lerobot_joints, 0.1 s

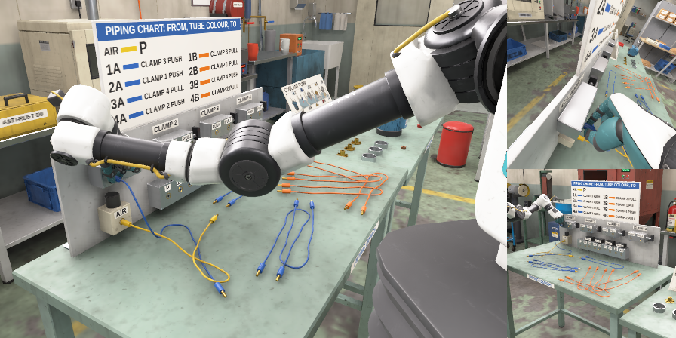R joints 50 25 46 -25 -97 116, 514 -592 180, 24 -21 -95, -67 -74 0, 0, tips 14 37 123, 16 57 125, 7 45 63, -10 43 56, -22 42 51. Torso joints 389. Base. Camera 374 247 528, -18 -91 -38, -98 20 1
{"j1.pos": 50.0, "j2.pos": 25.1, "j3.pos": 46.3, "j4.pos": -24.8, "j5.pos": -97.3, "j6.pos": 115.6, "grip.pos": 0, "thumb_x.pos": 14.2, "thumb_y.pos": 37.0, "thumb_z.pos": 123.3, "index_x.pos": 15.9, "index_y.pos": 57.2, "index_z.pos": 125.5, "middle_x.pos": 6.6, "middle_y.pos": 44.9, "middle_z.pos": 62.6, "ring_x.pos": -9.7, "ring_y.pos": 43.1, "ring_z.pos": 56.0, "little_x.pos": -21.8, "little_y.pos": 42.0, "little_z.pos": 51.0, "t1.pos": 389.3, "forward.pos": 0.0, "left.pos": 0.0, "turn_left.pos": 0.0}

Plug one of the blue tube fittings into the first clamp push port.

{"j1.pos": 51.2, "j2.pos": 25.1, "j3.pos": 44.1, "j4.pos": -25.2, "j5.pos": -95.5, "j6.pos": 115.9, "grip.pos": 0, "thumb_x.pos": 20.2, "thumb_y.pos": 70.0, "thumb_z.pos": 106.3, "index_x.pos": 23.8, "index_y.pos": 21.2, "index_z.pos": 104.5, "middle_x.pos": 6.6, "middle_y.pos": 44.9, "middle_z.pos": 63.3, "ring_x.pos": -9.9, "ring_y.pos": 42.9, "ring_z.pos": 55.9, "little_x.pos": -21.5, "little_y.pos": 42.0, "little_z.pos": 50.9, "t1.pos": 389.3, "forward.pos": 0.2, "left.pos": 0.1, "turn_left.pos": 0.0}
